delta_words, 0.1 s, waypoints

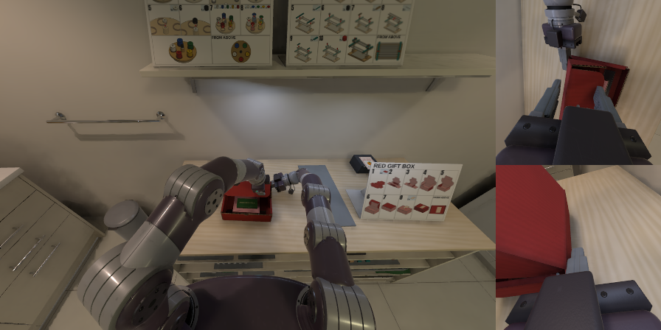R 88 740 592, -88 47 4, 4 0 100, 0. L 64 598 484, 22 89 40, -3 41 -91, 62. Base. Camera 798, 0 69 72, 100 0 0

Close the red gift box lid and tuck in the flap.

R near 1 cw 1 L down 63 near 29 tipaway 1 tipright 1 open 1 B500501500
